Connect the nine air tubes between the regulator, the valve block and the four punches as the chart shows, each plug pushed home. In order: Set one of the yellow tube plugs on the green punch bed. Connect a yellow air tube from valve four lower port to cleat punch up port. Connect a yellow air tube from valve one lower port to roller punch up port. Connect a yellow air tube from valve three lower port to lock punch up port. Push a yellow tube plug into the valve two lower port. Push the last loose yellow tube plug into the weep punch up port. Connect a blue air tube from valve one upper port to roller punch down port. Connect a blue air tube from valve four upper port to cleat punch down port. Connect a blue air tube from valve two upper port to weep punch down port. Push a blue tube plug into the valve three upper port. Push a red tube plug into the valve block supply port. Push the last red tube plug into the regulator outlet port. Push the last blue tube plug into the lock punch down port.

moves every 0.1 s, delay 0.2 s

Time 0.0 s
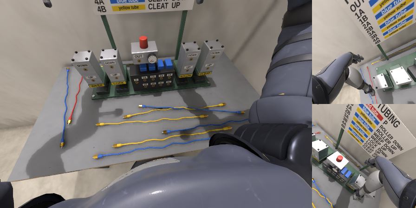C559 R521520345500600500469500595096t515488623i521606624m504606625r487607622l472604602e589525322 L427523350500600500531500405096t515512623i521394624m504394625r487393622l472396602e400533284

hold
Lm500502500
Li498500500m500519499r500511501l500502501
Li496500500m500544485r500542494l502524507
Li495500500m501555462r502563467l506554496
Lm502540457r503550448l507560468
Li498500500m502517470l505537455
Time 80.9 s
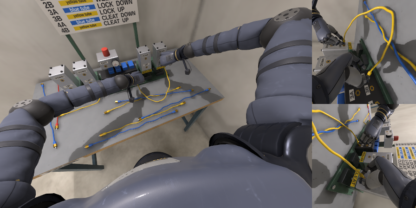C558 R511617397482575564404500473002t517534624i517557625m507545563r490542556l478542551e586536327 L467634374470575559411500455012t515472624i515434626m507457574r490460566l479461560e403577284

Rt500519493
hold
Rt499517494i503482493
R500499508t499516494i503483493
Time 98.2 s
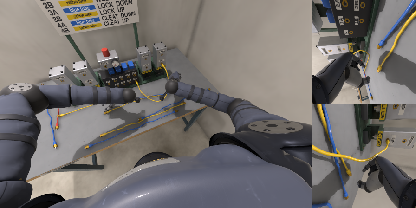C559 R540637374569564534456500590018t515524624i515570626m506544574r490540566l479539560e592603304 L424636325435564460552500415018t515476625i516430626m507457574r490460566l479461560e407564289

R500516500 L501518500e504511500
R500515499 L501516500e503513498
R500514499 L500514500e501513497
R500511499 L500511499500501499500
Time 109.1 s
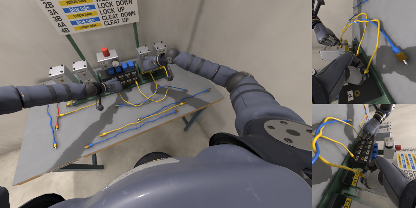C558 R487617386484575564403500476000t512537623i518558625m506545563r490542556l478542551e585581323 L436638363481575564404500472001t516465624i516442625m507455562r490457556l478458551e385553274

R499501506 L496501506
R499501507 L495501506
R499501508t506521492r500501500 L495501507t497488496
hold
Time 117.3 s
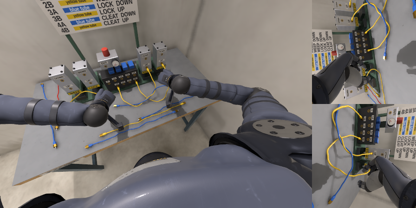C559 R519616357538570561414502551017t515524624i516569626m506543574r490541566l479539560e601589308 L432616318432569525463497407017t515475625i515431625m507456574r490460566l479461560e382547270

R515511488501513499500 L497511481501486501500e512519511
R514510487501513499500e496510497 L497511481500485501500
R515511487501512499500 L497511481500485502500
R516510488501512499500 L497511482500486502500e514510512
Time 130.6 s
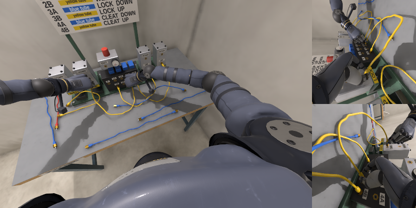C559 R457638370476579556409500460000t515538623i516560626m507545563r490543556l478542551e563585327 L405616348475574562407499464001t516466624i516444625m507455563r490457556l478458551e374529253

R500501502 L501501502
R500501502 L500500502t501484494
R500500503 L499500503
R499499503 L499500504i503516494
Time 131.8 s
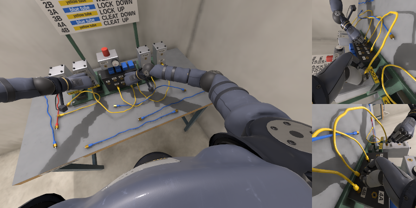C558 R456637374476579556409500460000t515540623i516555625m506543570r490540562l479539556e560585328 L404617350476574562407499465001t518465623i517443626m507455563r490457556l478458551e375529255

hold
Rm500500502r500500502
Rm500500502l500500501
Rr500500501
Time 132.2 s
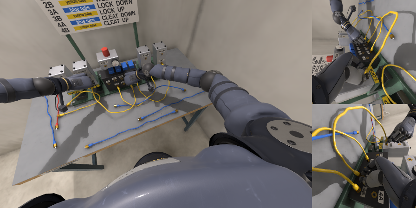C558 R456637374476579556409500460000t515537624i516557626m506543573r490540565l479539559e560585328 L404617350476574563406500465001t518465623i517443626m507455563r490457556l478458551e375530255

R499502502 Lt497486495i502517493
hold
hold
Lt498485495i503518493
hold
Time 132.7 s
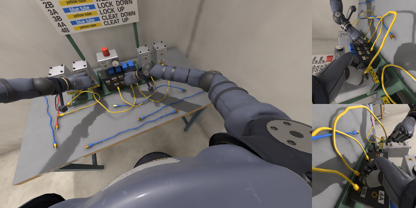C558 R455637374476579556409500460000t515537624i516557626m506543574r490540566l479539559e560585328 L404617350476574563406500465001t517465624i516443625m507455563r490457556l478458551e375530255

Rt500493500i499507499 Lt498484494
R500502501t500490500i498512499
R500503500502500499500i499511499e501497501
R499504497507500498500i499505501
R498504496512500497500i500500501
R498504496513500497500
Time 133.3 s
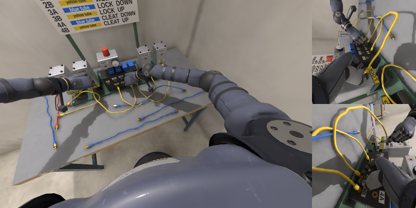C558 R456638374476579557409501460011t515529624i515567625m506543574r490540566l479539559e560585328 L404617350476574563406500465001t517465623i516443626m507455563r490457556l478458551e375530255

R498504497513500497500 Lt497485494
R499505497514500497500t500499500
R499504497514500497500
R499504497514500497500 Lt497483494i504519491
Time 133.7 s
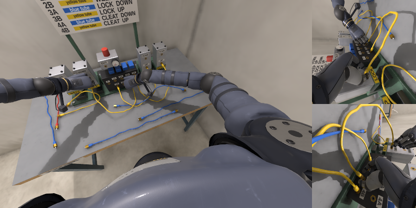C558 R455639373479568571409513461013t515527624i515567626m506543574r490540566l479539559e561587327 L404617350476574563406500465001t517465623i516443626m507455563r490457556l478458551e375530255

R499505497514500497500 Li504520491
R499505497514500496500 Lt497482494
R499505498511500497500 Lt497479492i499521490
R500505501506500499500 Lt498479492i501522490
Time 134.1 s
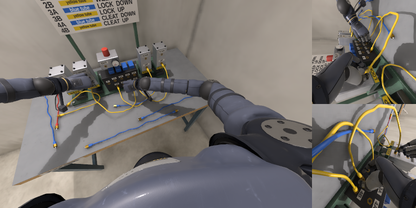C558 R455640371482552583410525465014t515527624i515567626m506543574r490540566l479539559e561595323 L404617351476574563407500464001t517465623i521444625m507455563r490457556l478458551e375530255

R500505503
R500505504
R501505503
R501504503 Lt499481493i503521491
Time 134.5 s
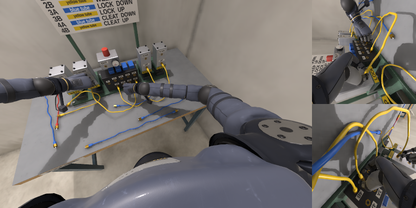C558 R455641371483543589410530468014t515527624i515567626m506543574r490540566l479539559e560598320 L404617350476574563407500464001t516465623i516444625m507455563r490457556l478458551e375530255

R500504503
Li502520491
Lt498482493i498519491
Li499518492
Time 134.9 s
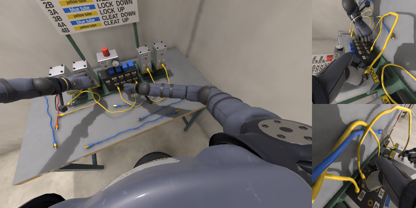C558 R456643372483543589410530468014t515527624i515567626m506543574r490540566l479539559e560599320 L404617351476574563407500464001t517465624i522444626m507455563r490457556l478458551e375530255

Lt499483494
R500500501t500505500i500494500
R500499501
R500499501t500505500i500494500
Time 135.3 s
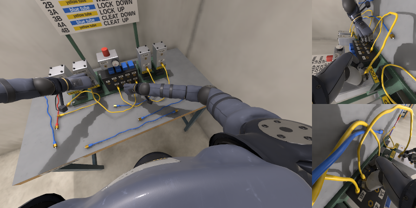C558 R455643372483543589410530468014t515527624i515567626m506543574r490540566l479539559e560599320 L404617350476574563407500464001t516466623i516444625m507455563r490457556l478458551e375530255

Rt500505500i501494500
Rt500504500
Ri500498500
Rt501508498i501491497m500500499r500500499l500500499
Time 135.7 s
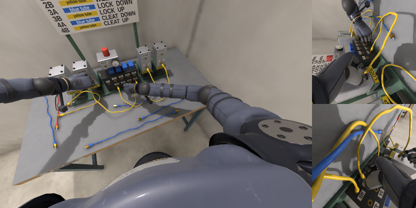C558 R456643372483543589410530468004t515532624i515560626m506543574r490540566l479539559e561599320 L404617350476574563406500465001t516466623i516444625m507455563r490457556l478458551e375530255

Rt502516494i503483493m500500497r500500497l500500497
Rt502517494i503482493l501500497
Ri503484494m500500497r500500497
Rt501511496i502489496m500500497r500500497l501501498
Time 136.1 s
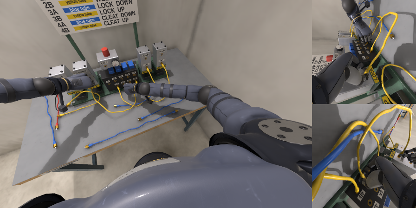C558 R456642372483543589410530468001t515535624i516557625m506543573r490540565l478539558e561599320 L404617350476574563406500465001t516466623i516444625m507455563r490457556l478458551e375530255

Rt500507498i501492498m500500497l500500498
Rm500500497r500500497l500500498
R499500501499500499500t501508498m500500497l500500498
R499499501496501498500t501507498i501492497m500500497r500501497l500501498
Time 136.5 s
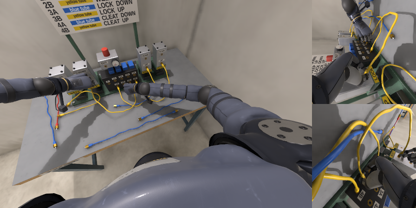C558 R456642372483543589410530468001t515534624i516557626m506543569r490540561l479540555e561599320 L404617350476574563406500465001t516466623i516444625m507455563r490457556l478458551e375530255

R499498502494502497500i501494498m500500497
R499498502494502497500t501506498m500501498r500502499l500501499
R499497501493501498500m500501500l500501500
R499497501493501498500t501508498i501493498
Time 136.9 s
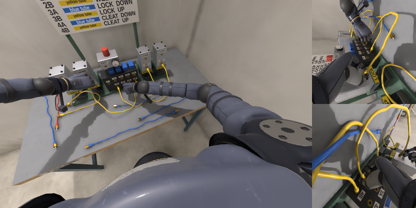C558 R455642372485548587411531467002t515534624i516557626m507544566r490541558l479540553e559596322 L404617350476574563406500465001t516466623i516444625m507455563r490457556l478458551e375530255

R499498502493502497500t501507498
R499498502493502497500t501508498i501492497
R499498502493502497500m500500499
R499498502493502498500t501509498i502491497r500500499l500500499
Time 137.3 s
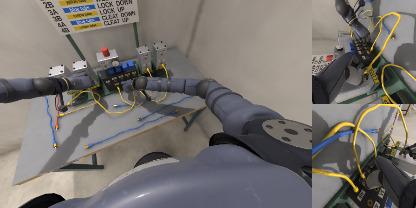C558 R455641372489557582411531466002t515534624i516557626m507545566r490542558l478541553e557592325 L404617350476574563407500465001t516466623i516444625m507455563r490457556l478458551e375530255

R499498502493502498500t501511497i502490497m500500498
R499498502493501498500t501513496i502488496r500501498
R499498502494501497500t501507498i501492498
R499498502493502497500t501508498i501491497
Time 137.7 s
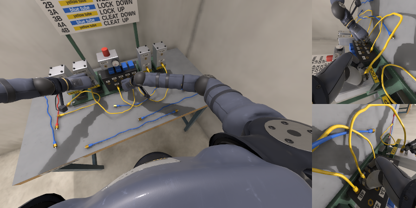C558 R455640372493565575411531466002t515534624i517557626m507545564r490542557l478541552e555589327 L404617350476574563407500465001t516466623i516444625m507455563r490457556l478458551e375530255

R498498502493502498500t501506499i501493498
R498498502493502498500m500500501r500499501l500500501
R499499502494501498500t500505498i500495498e494492504
Rm500499502r500499502l501499502
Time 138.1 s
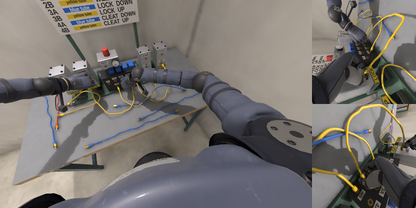C558 R455639371498573569412531464002t515534625i516557626m507545564r490543556l478541552e552586328 L404617350476574563407500465001t516466623i516444625m507455563r490457556l478458551e375530255

R499500501m500499503r500500502
Rr500500502
Rt501508498i501491498m500500501
Rt501509498i502490497m500501498r499500499l500501499
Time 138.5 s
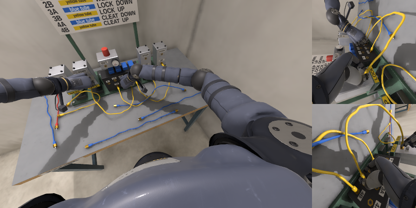C558 R455639371500576565412531464002t515534624i516558626m507544566r490542558l479540553e550583329 L404617350476574563407500465001t516466623i516444625m507455563r490457556l478458551e375530255

Rt501510498r499501498
Rt501509498i502491497m500500497r500501497l500501498
R501502502t501508498i501493498m500500498
R501504502t500506498i500494498m499500500r500500499
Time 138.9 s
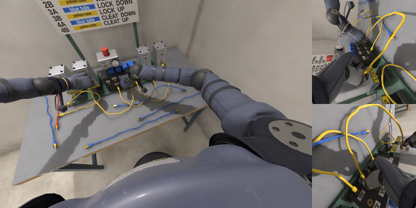C558 R455639371499576565412530464002t515534624i516557626m507545565r490542558l479541553e550583329 L404617350476574563406500465001t516466623i516444625m507455563r490457556l478458551e375530255

Rt500505498i500495498m500500502r500499501l500499501
R499502502t500504499r500499502l500499502
R498501503m500500502r500499503
Rt501506498i501494498
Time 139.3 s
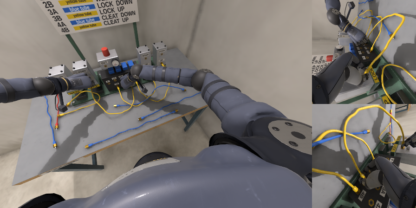C558 R455639372500576565412530464002t515534624i516558626m506544565r490542557l478541552e550584329 L404617351476574563406500465001t516466623i516444625m507455563r490457556l478458551e375530255

R498500504t500510497i501492497r500501500
Rt500511497i502490497m500500498r500501498l501501499
R499499505t500513496i502487496l500501498
R499500505t500517495i503483494m500500497r500501498
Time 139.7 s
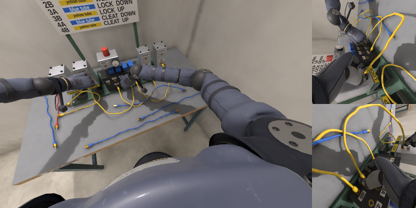C558 R455640372500576565412531464002t516534624i516557625m506544566r490542559l478540553e549584329 L404617351476574563407500465001t516466623i516444625m507455563r490457556l478458551e375530255

Rt500518494i503482493r500501498
R499500504t500516494i502483493m500501499
Rt499514495i501485494
Rt498511496i500487495
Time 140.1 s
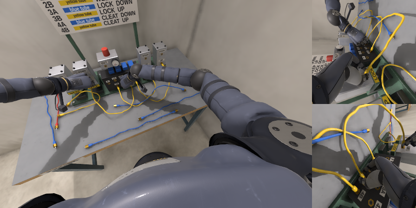C558 R454639373500576565412531464001t517535624i518557626m506544563r490543557l478541552e549584329 L404617351476574563407500465001t516466624i516444625m507455563r490457556l478458551e375530255

Rt499510497i502489496
hold
R499500506i502489496l500500499 L497500506
R499500507m500500499 L496500507
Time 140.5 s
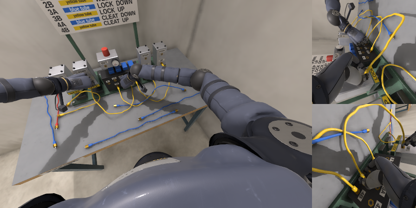C558 R454639373500576565412531463002t516535624i516557626m506545563r490543556l478541551e549584329 L404617351476574563406500465001t516466624i516444625m507455563r490457556l478458551e375530255

R499499508t499512496 L495500508
Rt498512496i501488496 L494501508
R498500508 L495501508
Rt498513496i501486495
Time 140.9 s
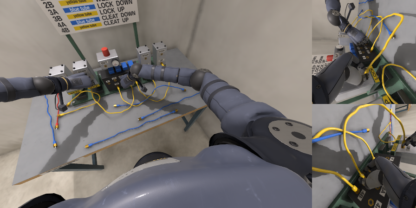C558 R454639373500576564412530463002t517535624i517557626m506545563r490543556l478541551e549584330 L404616352476574563406500465001t516466623i516444625m507455563r490457556l478458551e375529256

hold
Rt498512496i502487495
hold
R499499509t498511497
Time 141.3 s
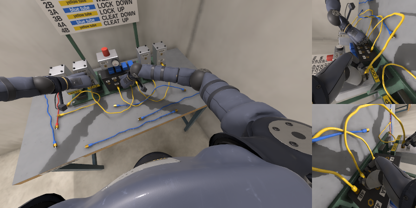C558 R454639374500577564412530463001t517535624i516557626m507545562r490543556l478541551e548584330 L403616352476574563406500465001t516466623i517444625m507455563r490457556l478458551e375529257

R499499510t498512496 L495502508
R499499511t498513496i502486495 L494502508
R499498512 L493501509
R499499511i501486495
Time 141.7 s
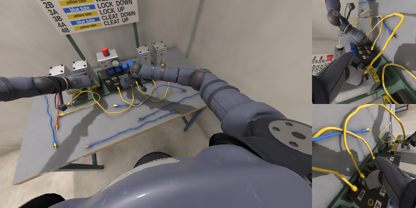C558 R454639374500577564412530463002t517535624i517557625m507545562r490543556l478541551e548583330 L403616352476574563406500465001t516466623i517444625m507455563r490457556l478458551e375529257

L493502509
hold
Rt498511496i501487495
Rt498510497
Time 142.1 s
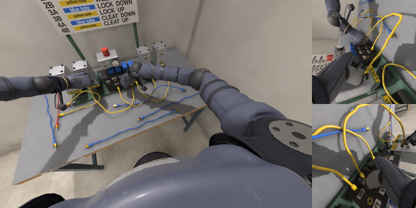C558 R454639375499577564412530463001t516535624i517557626m507545562r490543556l478541551e548583330 L403616352476574563406500465001t516465623i517444625m507455563r490457556l478458551e375529257

R499500510i501488496
R498500511i501487496
R498500512t499511496i502486495
R498499513
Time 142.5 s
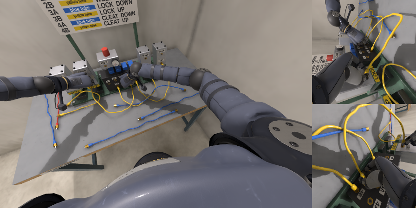C558 R454639375499577564412530463001t516535624i517558626m507545562r490543556l478541551e547583330 L403616352476574563406500465001t516465623i517444625m507455563r490457556l478458551e375529257

Rt498510497i501488496
Rt499511497
Rt499513496i501486495
Rt499512496
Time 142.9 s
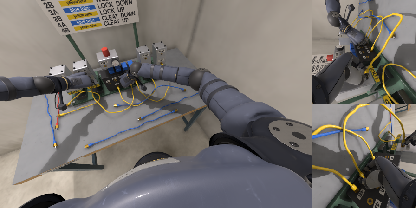C558 R454639375499577564412530463001t517535624i517557626m507545562r490543556l478541551e547583330 L403616352476574563406500465001t516465623i517444625m507455563r490457556l478458551e375530258

Rt499511496i501487495
R499500511 L495502507e498503499
R499500509t499510497i501488496 L496502505e497503497
R500499507t500513496i502485495 L497502504t498482494i503519492e498502498
R500499505t500516495i502483494 L499501502e499501498
R500499503 L500501501e499501498
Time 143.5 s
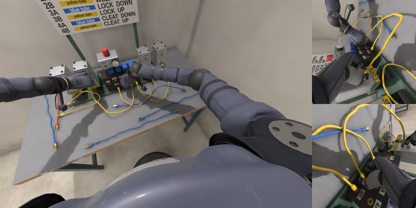C558 R454640375499577564412530463001t517535624i517557626m507545562r490543556l478541551e547583330 L404617352476574563406500465001t516465623i517444625m507455563r490457556l478458551e375530256

R500499502t500514495i502486494 L501501500e499502498
R501499501t501512496i502488495 L502501499t498484494i502517492e498502498
R501498499t501510497i502490496 L502501497i502517493
R502499497t501511497i502488496 L503500496t499485494i502516493
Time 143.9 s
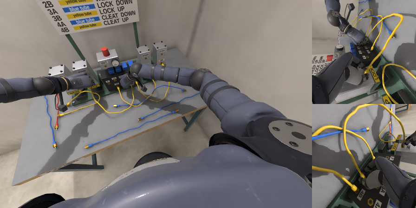C559 R454639373500576564412531463001t516535624i516557625m507545562r490543556l478541551e549583329 L404616351475574563407499464001t515466624i517444625m507455563r490457556l478458551e375530254

R502499496t501513496i502486495 L503499495t500484494i503517493
R502499496 L503499495
Rt502512496i502486495
Rt502511497i502487496
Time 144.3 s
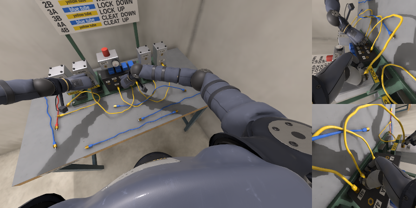C559 R455640372500576565412530464001t515535624i516558626m507545562r490543556l478541551e550584328 L405617349475574563407499464001t513466623i516444625m507455563r490457556l478458551e374531252

Lt503483494
Rt502508498i502490497 Lt502487496i502514495
R500499499t501503499i501496499 L502498499t501495499i501505499
R499499502t500499500i500501500 L500498501t500501500i500499500
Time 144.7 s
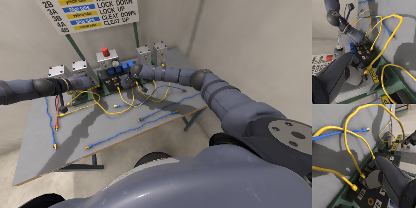C559 R455640372500576565412530464001t515535624i516558626m507545562r490543556l478541551e550584328 L405617349475574563407499464001t513466623i516444625m507455563r490457556l478458551e374531252

R499499502t500498500i499502500 L499498502t500502500i500498500
Rt499497500i499503500 Lt500503499i500497499
Rt499496499i499504499 Lt500504500i500496500
Rt500493500i499508499m500500502r500500503l500499501 Lt501506500i499492500m500500502r500502503l500501503
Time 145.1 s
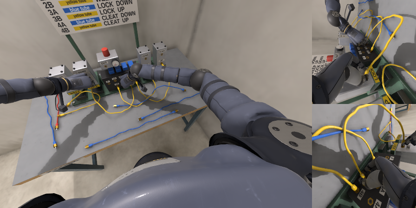C559 R454640374500576565412530464005t515533625i516560626m507545562r490543556l478541551e549584329 L404617351476574563407500464004t513468624i516442626m507455563r490457556l478458551e374531254

Rt500496500m500498507r500498506l501498505 Lt501503501m500501507r500502506
Ri500504500m500499505r500499504l501499504 Lt501501501m500501505r500502506l501503504
Ri501500500m500499507r500498505l501499506 Lt501500501m499501507r500500502l501501504
R500500500i500498500m500501504r500498504 Lt501500500m499500505r500500502l501501504
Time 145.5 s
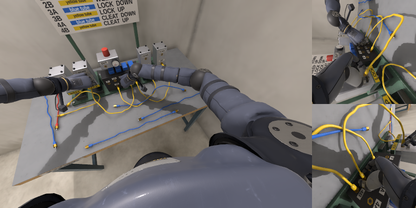C559 R454639374500576565412530464013t515527624i515568625m507544567r490542560l478540554e549583329 L404617350476574563407499464013t514473624i515434625m507456567r490459560l478460554e374531254

Rm500501504l500499504 L500499499t501503500i500497500m500500505r500500502
R500498499m500500502r500500502l500500502 L502496496l500500502
R500496497m500500502 L503491493r500500502
R500494495 L504488489r500500502l500500501e497493489
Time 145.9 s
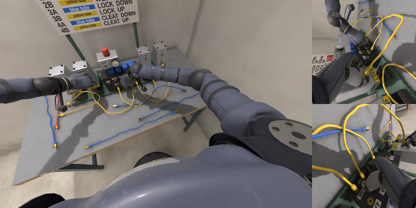C559 R454640374500576565412530464013t515527624i515567625m507544572r490540565l479539559e549583328 L404616350476574563407499464015t515474624i515432625m506457573r490460563l479461558e374531253

R500494495m499500502 L504486487e495494485
R501493494 L503486487500498499500e494496483
R501491493 L499490487502495497500
R501490492 L496494486503493496500
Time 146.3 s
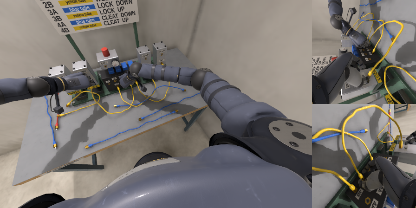C559 R454637372499576565412530464013t515527624i515566625m506544574r490540566l479539559e550583329 L406611345475574563407499464017t515475624i515431625m507456574r490460565l479461559e373528249

R501490491 L492498486504491496500
R502490491 L491501487504490495500
R503490493500500501500 L491502487504490495500
R505490495500499501500 L491502488505490495500
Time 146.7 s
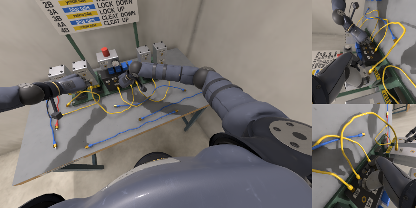C559 R455633368500576565412531464013t515527624i515566625m506544574r490540566l479539559e552582329 L403609340472572564412507453017t515475624i515431625m507456574r490460565l479461559e369531239

R507490496500499502500 L491502488505490495500
R508489497500499502500 L490502488504489495500
R509490498500499502500 L490502488504489495500
R509491499500498502500 L489502489503490495500e497520478
